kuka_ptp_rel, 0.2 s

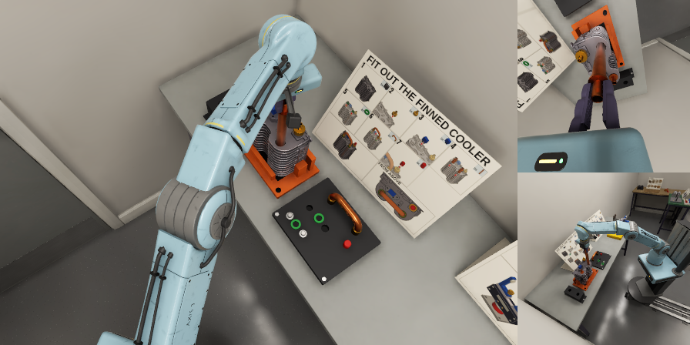R joints -5 52 -24 40 -17 111 -87, 720 -37 340, 0 0 -100, -65 76 0, 15. Torso joints 577. Base. Camera 233 -139 1081, 40 12 -91, 30 -95 0

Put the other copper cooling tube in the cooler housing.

PTP_REL {A1 -0.68, A2 -0.35, A3 0.60, A4 5.45, A5 2.86, A6 -6.92, A7 2.71}
GRIP(0.2)
